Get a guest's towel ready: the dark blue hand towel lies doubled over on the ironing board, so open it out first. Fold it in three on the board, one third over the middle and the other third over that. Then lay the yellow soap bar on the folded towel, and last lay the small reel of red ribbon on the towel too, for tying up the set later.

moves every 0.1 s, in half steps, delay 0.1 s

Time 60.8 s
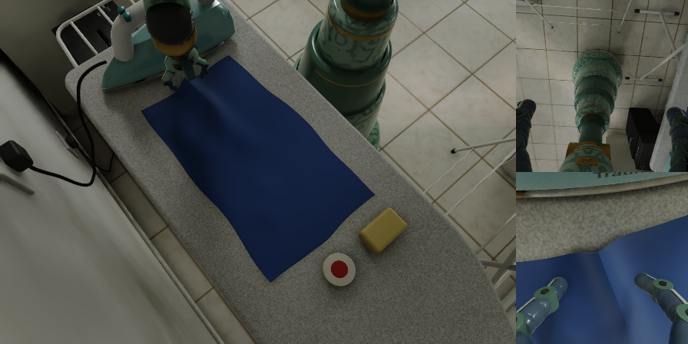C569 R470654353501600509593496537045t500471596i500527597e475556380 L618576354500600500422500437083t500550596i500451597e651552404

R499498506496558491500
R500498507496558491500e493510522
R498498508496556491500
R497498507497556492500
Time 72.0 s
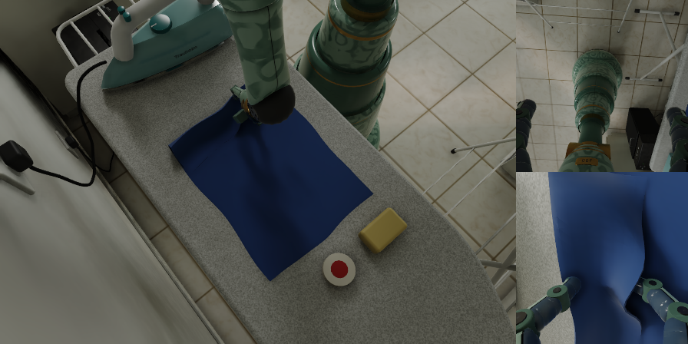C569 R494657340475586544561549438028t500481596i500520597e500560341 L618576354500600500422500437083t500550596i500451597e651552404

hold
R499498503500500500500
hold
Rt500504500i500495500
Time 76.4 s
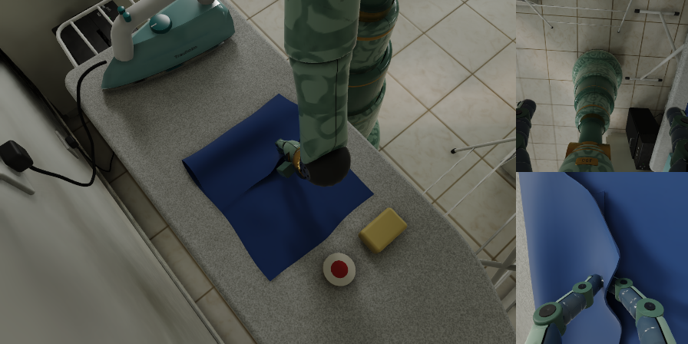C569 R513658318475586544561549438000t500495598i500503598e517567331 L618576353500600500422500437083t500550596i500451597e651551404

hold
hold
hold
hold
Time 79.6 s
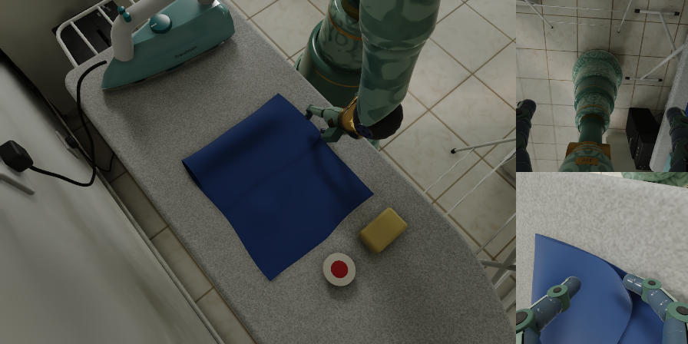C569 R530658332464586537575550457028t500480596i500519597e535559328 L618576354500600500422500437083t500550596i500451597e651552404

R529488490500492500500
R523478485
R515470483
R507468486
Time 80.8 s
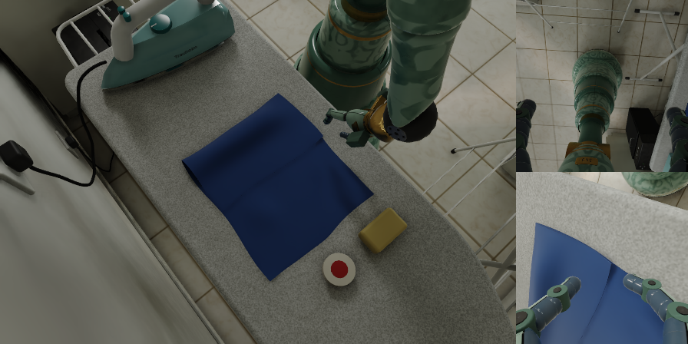C569 R535650326464587534577548459028t500480596i500519597e536554330 L618576354500600500422500437083t500550596i500451597e651552404

R476476468491496494500
R467468457488494493500
R461462451487492492500
R453458450486492490500
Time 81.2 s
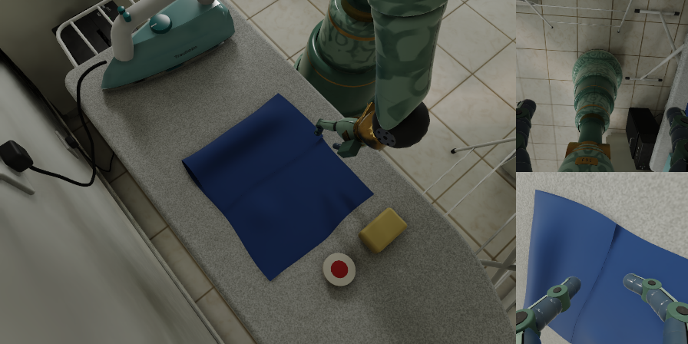C569 R529644316467591526582541459028t500480596i500519597e528549332 L618576354500600500422500437083t500550596i500451597e651552404

R443456449485490488500e433482525
R434456455485488488500e426488529
R429460461485486488500e427492534
R429468468487484487500e425504535
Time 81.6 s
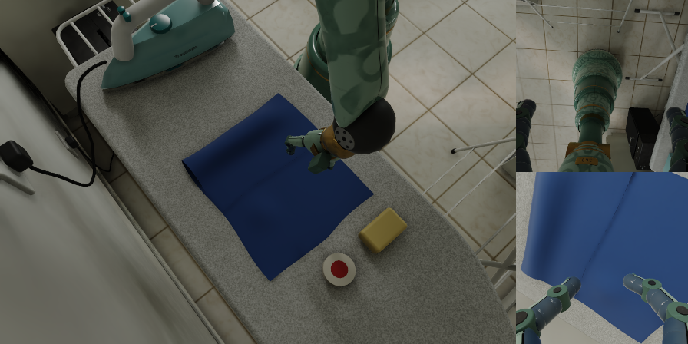C569 R515636305475596513588528463028t500480596i500519597e512546339 L618576354500600500422500437083t500550596i500451597e651552404

R431478476488484486500e426516537
R435492485490480485500e430528536
R446506490493476486500e437542532
R460520493496474486500e444554527
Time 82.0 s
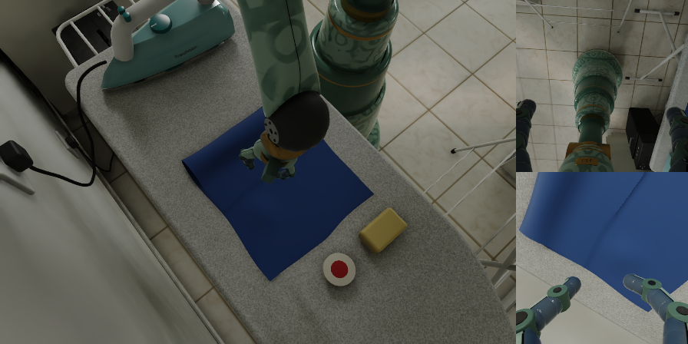C569 R501634300485599503596515476028t500480596i500519597e496551347 L618576354500600500422500437083t500550596i500451597e651552404

R475532495496470486500e454562521
R492538496496466486500e466566513
R509542492498462487500e478568507
R525542486497460488500e491570497
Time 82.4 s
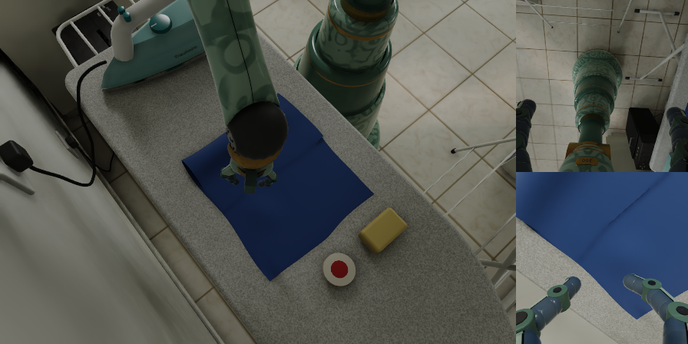C569 R499642298496600499600504501028t500480596i500519597e488565350 L618576354500600500422500437083t500550596i500451597e651552404

R540540484495458489500e499564491
R549534480495456492500
R552526478496458493500
R556518475494460494500
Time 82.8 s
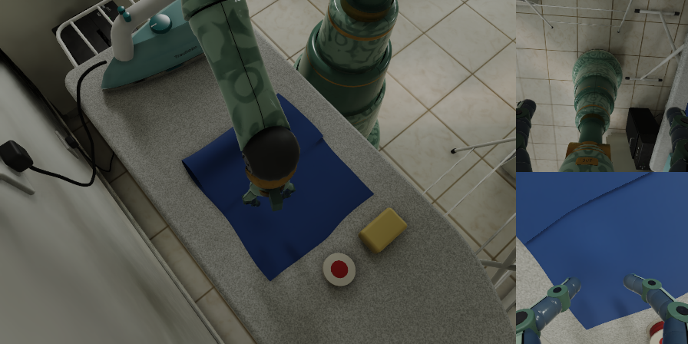C569 R509651293504600496595498532028t500480596i500519597e490577348 L618576353500600500422500437083t500550596i500451597e651552404

R556512475493462497500e527536475
R552506478492466498500
R548498478492470498500
R540498484494478499500
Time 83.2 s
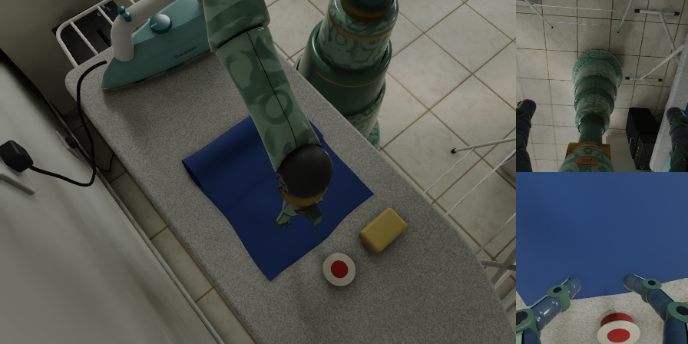C569 R521653287507599492583498556028t500480596i500519597e495583344 L618576353500600500422500437083t500550596i500451597e651552404

R528496489496484501500
R517496493496490501500e514502488
R509496499
R502496503500498500500
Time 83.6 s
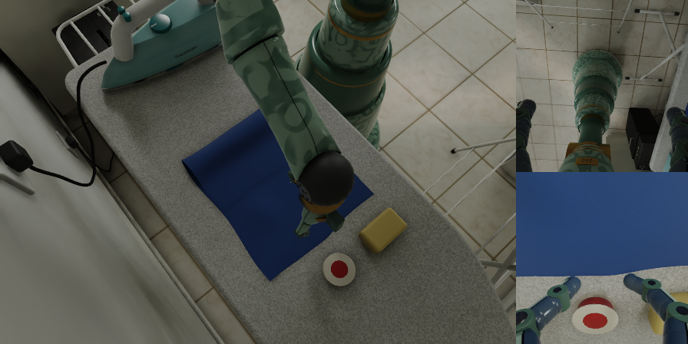C569 R525652285508599490578500563028t500480596i500519597e497584342 L618576354500600500422500437083t500550596i500451597e651551404

hold
R499498503
Rt500499500i500501500
R499502503t500487500i500513500
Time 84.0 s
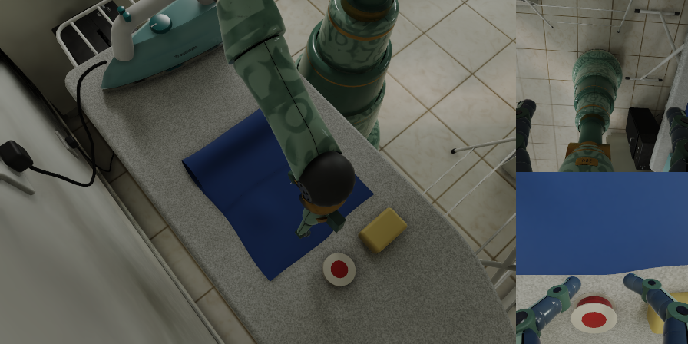C569 R525652285508599491577500563028t500480596i500519597e497584342 L618576354500600500422500437083t500550596i500451597e651551404

R499510503t500483500i500517500
R502516503
R501518502
R501518502
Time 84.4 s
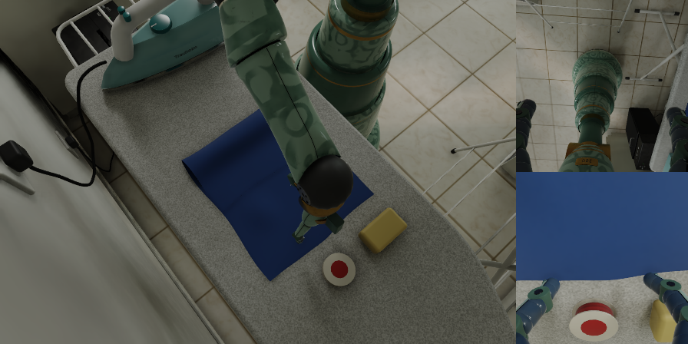C569 R525656285508599491578500563060t500464596i500535597e498586341 L618576354500600500422500437083t500550596i500451597e651551404

R501516502
R501514502
R502512503
R501508504
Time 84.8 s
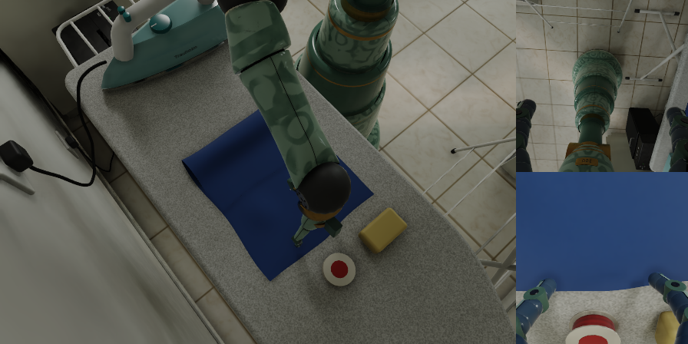C569 R525660285508599491577500563062t500464596i500536597e500588341 L618576354500600500422500437083t500550596i500451597e651551404

R499506503
R499506503
R501506502
R502504503
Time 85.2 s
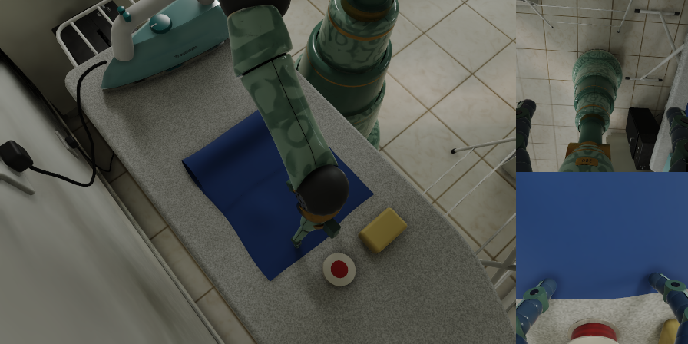C569 R525661284508599491578500563062t500464596i500536597e501589340 L618576354500600500422500437083t500550596i500451597e651551404

R501502504
R499504503
hold
hold
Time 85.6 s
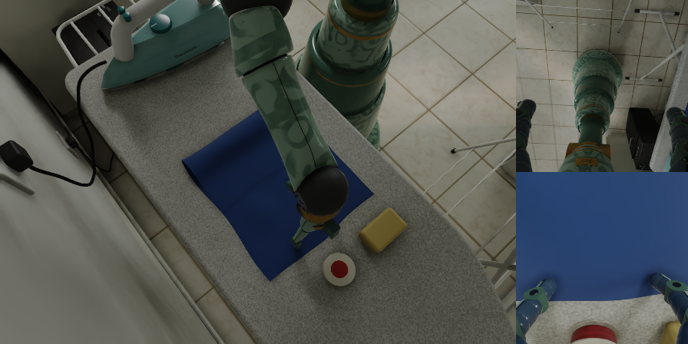C569 R525662284508599491578500563062t500464596i500537596e501589340 L618576354500600500422500437083t500550596i500451597e651551404

Rt500510500i500493500
Rt500519500i500484500
hold
hold
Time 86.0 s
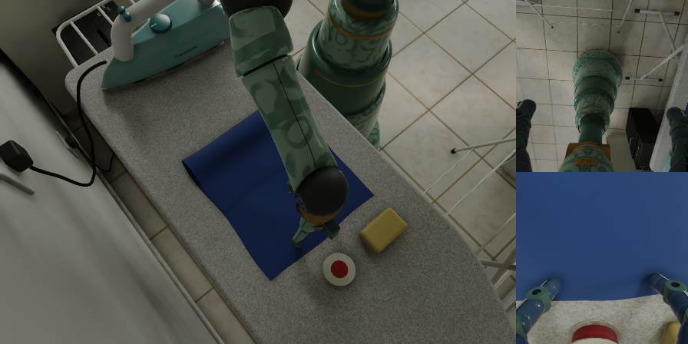C569 R525661284508599491578500563048t500471597i500530596e501589340 L618576354500600500422500437083t500550596i500451597e651552404

R503504505
hold
Ri500494500
hold
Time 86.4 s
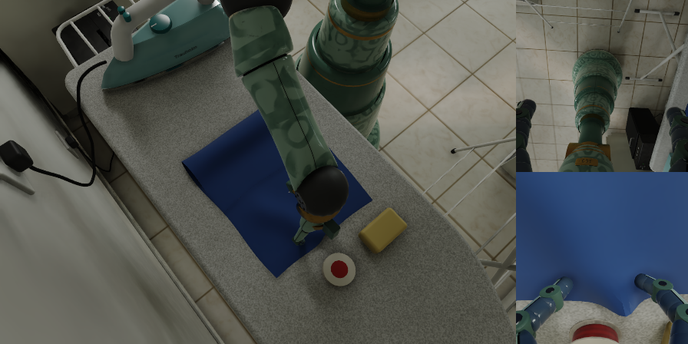C569 R525661284507599491578500563040t500475597i500526597e501589340 L618576354500600500422500437083t500550596i500451597e651552404

hold
R503478505t500496499i500502500
R503456505500498500500t500495499
R502452503503486501500t500493500
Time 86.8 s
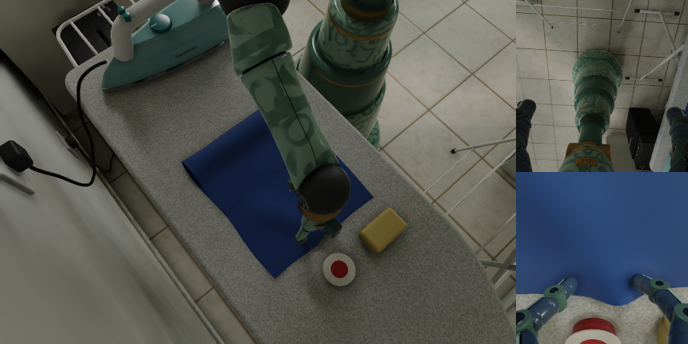C569 R525657284508599491577500564041t500474596i500526597e499586341 L618576353500600500422500437083t500550596i500451597e651552404

R503462505507472503500t500498500i500502500
R505478504511458505500
R504490502512446507500
R504496502512442507500
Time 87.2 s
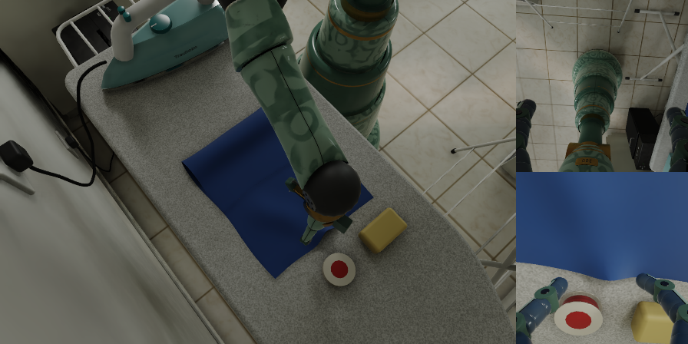C569 R526652285505600500555497584045t500472596i500528597e501586340 L618576354500600500422500437083t500550596i500451597e651551404

R504496502513442506500
R504496502514442507500
R505496504513442508500
R505496504512442507500
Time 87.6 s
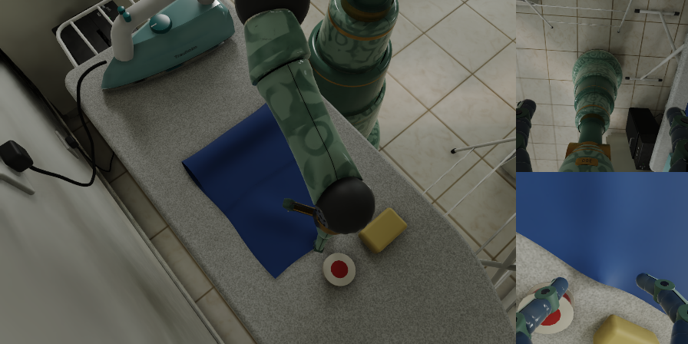C569 R527652285498599511514490598045t500472596i500528597e507589337 L618576353500600500422500437083t500550596i500451597e651551404

R505498504513442506500
R505498504513442506500
R505498504512442507500
R505498504513442508500
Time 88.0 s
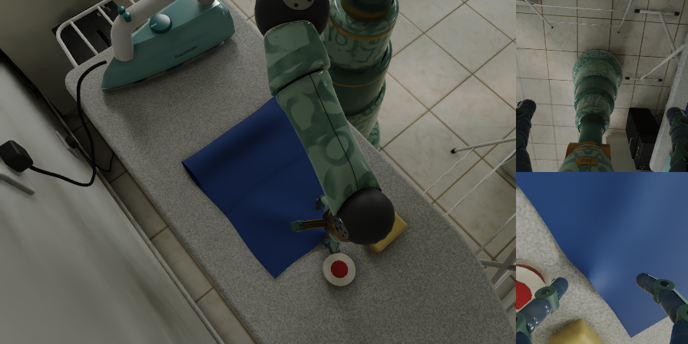C569 R528652285487598517472480594045t500472596i500528597e512590334 L618576353500600500422500437083t500550596i500451597e651551404

R505500504513444508500
R507510503511456505500
R508522504507470503500
R503526505503484501500
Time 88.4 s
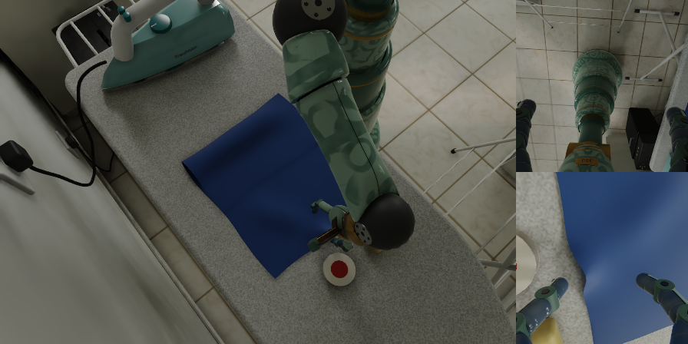C569 R529655285476595519444471577045t500472596i500528597e517592333 L618576354500600500422500437083t500550596i500451597e651551404

R501526504500494500500
R501516504
hold
hold
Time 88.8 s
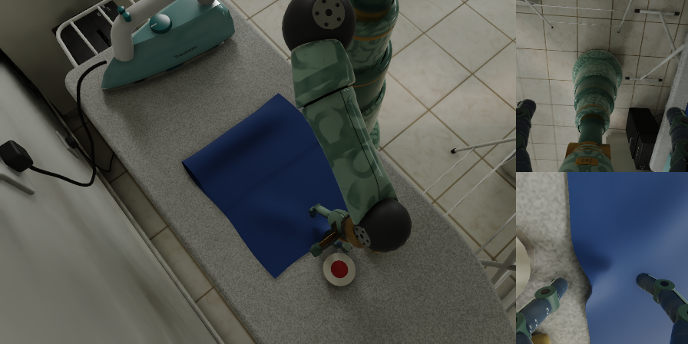C569 R529659285476595518441471576045t500472596i500528597e519594333 L618576353500600500422500437083t500550596i500451597e651551404

hold
hold
hold
hold
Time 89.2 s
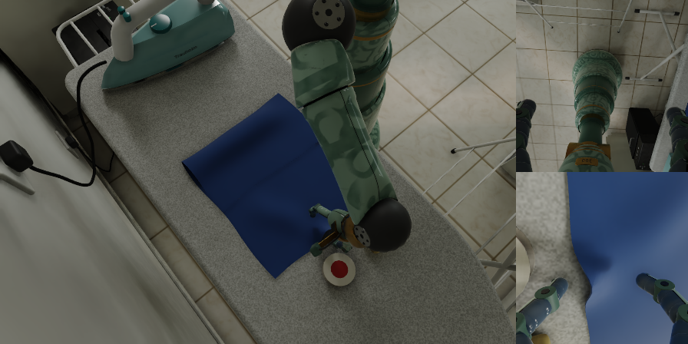C569 R529659285476595518441471576045t500472596i500528597e519594333 L618576354500600500422500437083t500550596i500451597e651551404

hold
R497500514
R492502524
R487500528
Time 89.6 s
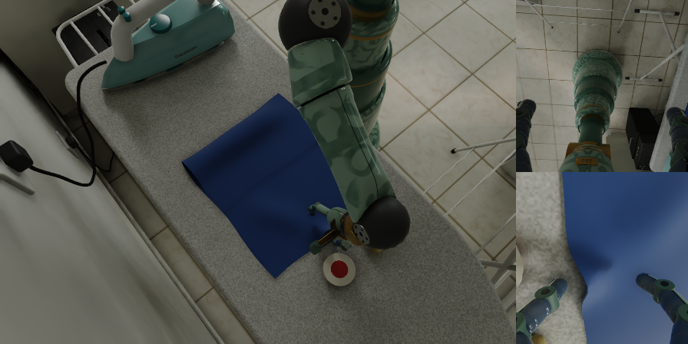C569 R528659287475595518441471576045t500472596i500528597e516594334 L618576353500600500422500437083t500550596i500451597e651551404

R485498524
R483498521
R483496518
R489496512
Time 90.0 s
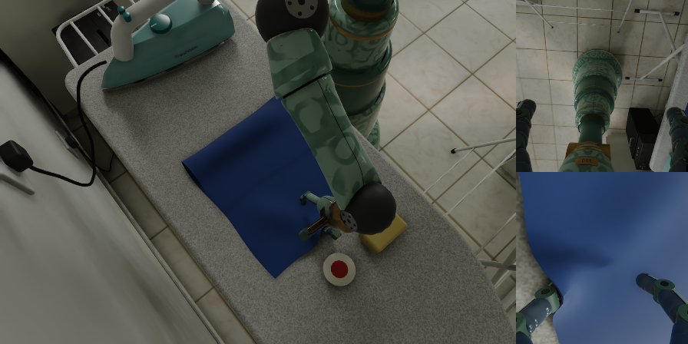C569 R524659291476595518441471576045t500472596i500528597e510592336 L618576354500600500422500437083t500550596i500451597e651551404

hold
hold
hold
hold
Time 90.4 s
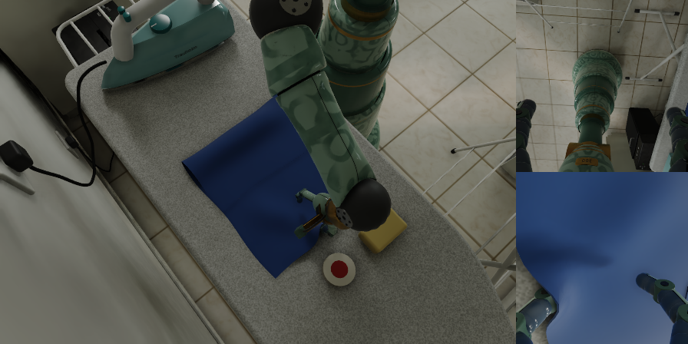C569 R524659291476595518442471576045t500472596i500528597e510592336 L618576353500600500422500437083t500550596i500451597e651551404

R503494501t500505500i500495500
R503492498
R501494494t500505500i500495500
R497498492t500505500i500495500
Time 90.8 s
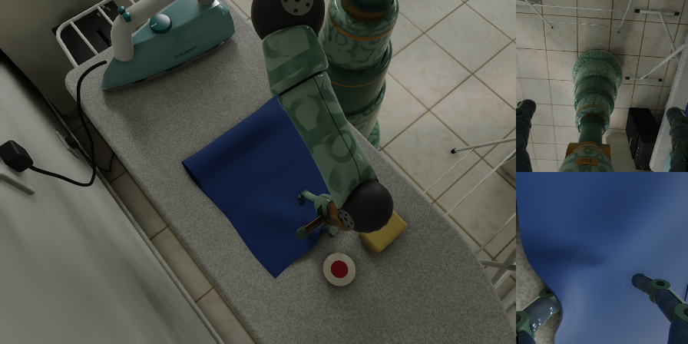C569 R524658290476595518442471576037t500476596i500524597e511592336 L618576354500600500422500437083t500550596i500451597e651551404

R493498490t500505500i500495500
R493498490t500505500i500495500
R498498494t500505500i500495500
R502498496t500505500i500495500
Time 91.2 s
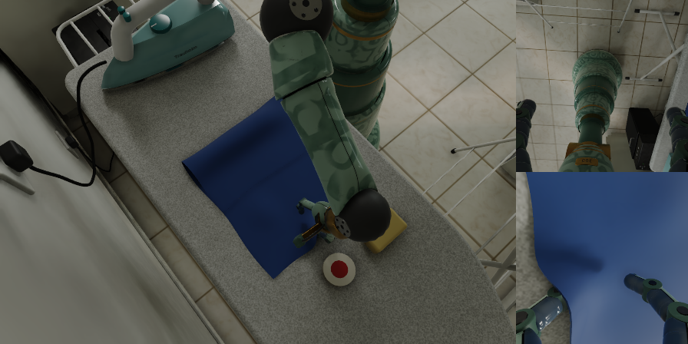C569 R523659287476595518441471576026t500482596i500519597e513593335 L618576353500600500422500437083t500550596i500451597e651551404

R505498497t500505500i500495500
R506498498t500505500i500495500
R504498499t500505500i500495500
R504498499t500505500i500495500
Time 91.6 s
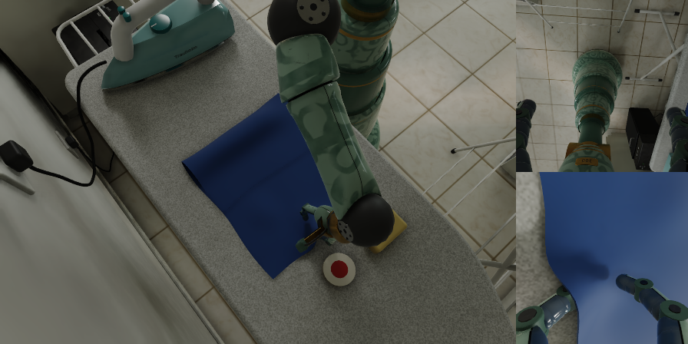C569 R524659286476595518442471576014t500488596i500513597e515593334 L618576354500600500422500437083t500550596i500451597e651551404

R503498498t500505500i500495500
R503498498t500505500i500495500
Rt500505500i500495500
Rt500505500i500495500
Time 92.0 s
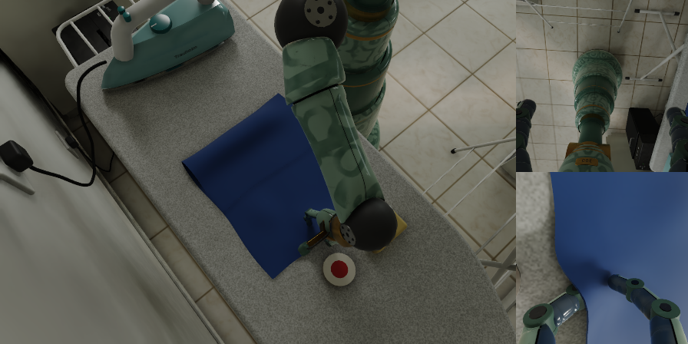C569 R525659285476595518442471576003t500494596i500508597e517594334 L618576353500600500422500437083t500550596i500451597e651551404

Rt500505500i500495500
Rt500505500i500494500
Rt500506499i500492499
Rt500507499i500491499
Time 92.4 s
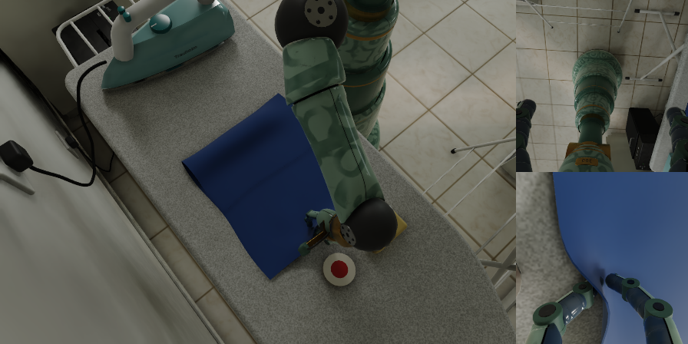C569 R525659285476595518442471576001t500496598i500507599e517594334 L618576354500600500422500437083t500550596i500451597e651551404

Rt500506498i500492497
Rt500513493i500481490
Rt500520488i500473482
Rt500522486i500469479
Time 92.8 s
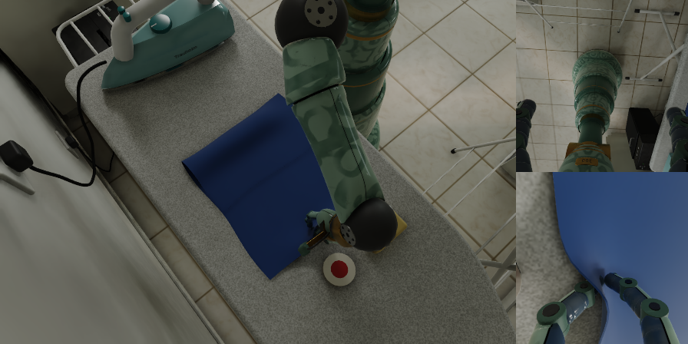C569 R525659285476595518442471576000t500496598i500506599e517594334 L618576354500600500422500437083t500550596i500451597e651551404

hold
Ri500470479
hold
R499492506494500494500
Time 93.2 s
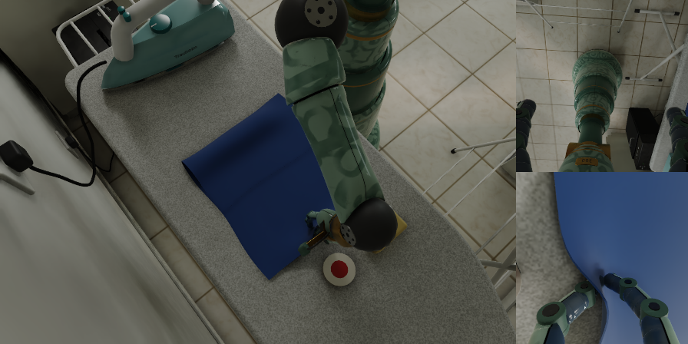C569 R525659285476595518442471576000t500496598i500506599e517594334 L618576354500600500422500437083t500550596i500451597e651551404

R497482509484498487500
R491476515478498481500
R488478518476498478500
R489480519476498478500
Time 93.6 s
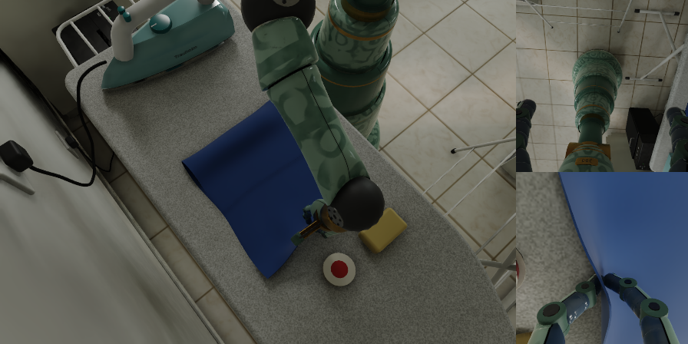C569 R523655287488599504438490578000t500497598i500506599e503588339 L618576354500600500422500437083t500550596i500451597e651551404

R488482522476498478500
R485486524476498478500
R483488525477498477500
R483490525477500477500
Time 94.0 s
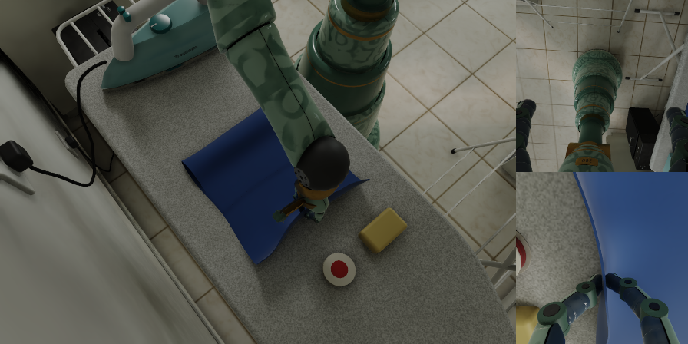C569 R520652291506599486437514576000t500498598i500506599e491579346 L618576354500600500422500437083t500550596i500451597e651551404

R481494526476500478500
R481498529476498478500
R480500532477498477500
R482502531477498477500
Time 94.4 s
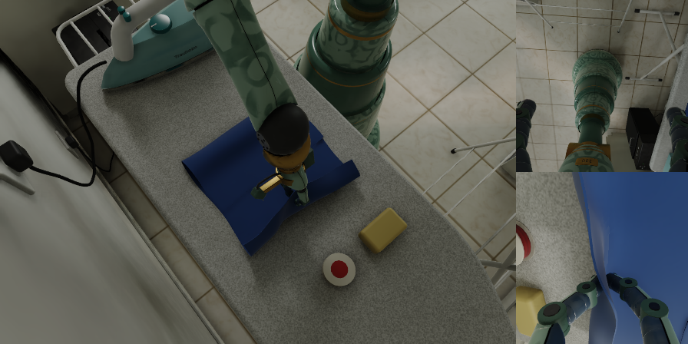C569 R516652296523593470441538571000t500498598i500507599e485570352 L618576354500600500422500437083t500550596i500451597e651552404

R481504529479500478500
R485504522485500484500
R495502511491500494500
R501498504
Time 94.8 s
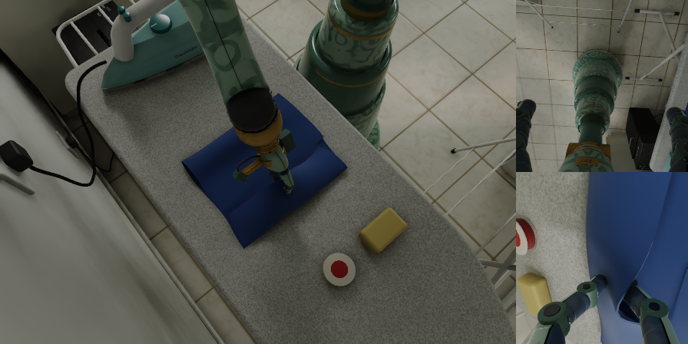C569 R513653300533585459446552566000t500498597i500507599e483568356 L618576354500600500422500437083t500550596i500451597e651552404

hold
hold
hold
hold
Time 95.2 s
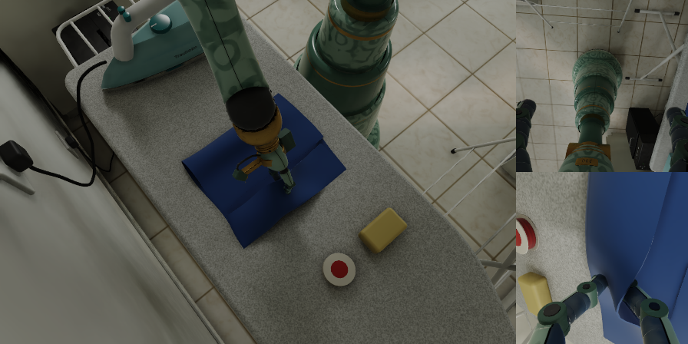C569 R513653300533585459446552566000t500498597i500507599e483568356 L618576354500600500422500437083t500550596i500451597e651552404

R492480513
R483466525e484478530
R475472538e481482536
R472486545e480488539
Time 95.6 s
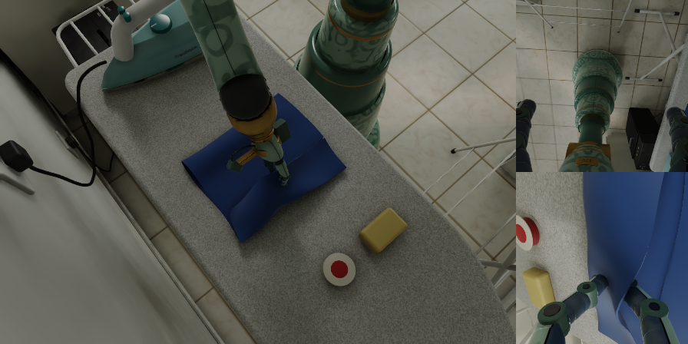C569 R510648305533585459446552566000t500498597i500507599e480564361 L618576354500600500422500437083t500550596i500451597e651552404

R472496542
R479500533
R489500519
hold
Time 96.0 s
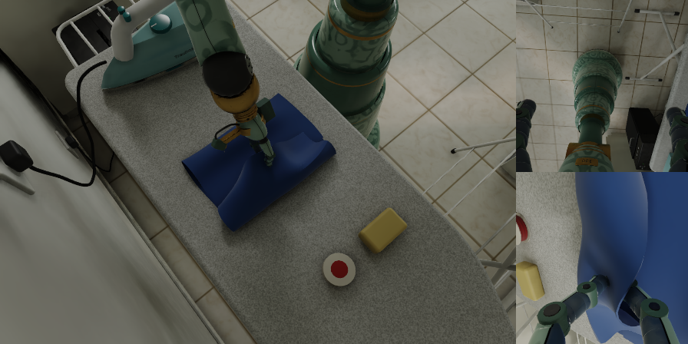C569 R505648311533585459446552566000t500498597i500507599e477563368 L618576354500600500422500437083t500550596i500451597e651552404

hold
hold
hold
hold
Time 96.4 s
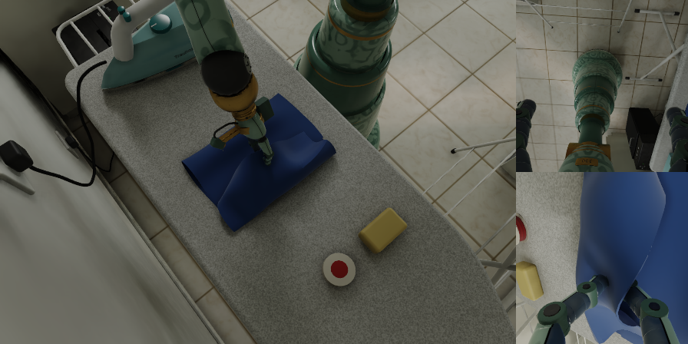C569 R505648311533585459446552566000t500498597i500507599e477563368 L618576354500600500422500437083t500550596i500451597e651552404

hold
R498498501
hold
hold
